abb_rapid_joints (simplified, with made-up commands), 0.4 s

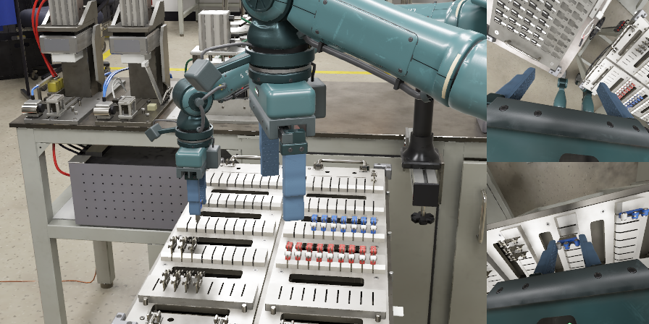R joints 88 41 -114 55 -76 68 31, 574 -380 853, 0 0 -100, -32 -95 0, 39. L joints 101 31 -81 77 -84 106 -133, 531 174 1118, 0 0 -100, 0 -100 0, 110. Torso joints 411. Base. Camera 681 889 1432, -14 -92 -37, -99 16 -2
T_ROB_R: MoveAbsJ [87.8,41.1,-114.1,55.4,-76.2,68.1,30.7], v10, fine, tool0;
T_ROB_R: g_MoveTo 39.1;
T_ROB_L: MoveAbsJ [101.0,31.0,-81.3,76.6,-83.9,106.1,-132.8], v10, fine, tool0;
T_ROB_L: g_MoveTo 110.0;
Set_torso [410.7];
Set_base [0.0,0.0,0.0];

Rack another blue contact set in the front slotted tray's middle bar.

T_ROB_R: MoveAbsJ [95.2,49.9,-115.7,75.5,-80.8,69.8,42.0], v300, fine, tool0;
T_ROB_R: g_MoveTo 29.3;
T_ROB_L: MoveAbsJ [101.0,31.0,-81.3,76.7,-83.9,106.1,-132.8], v10, fine, tool0;
Set_base [-0.1,-0.1,0.0];
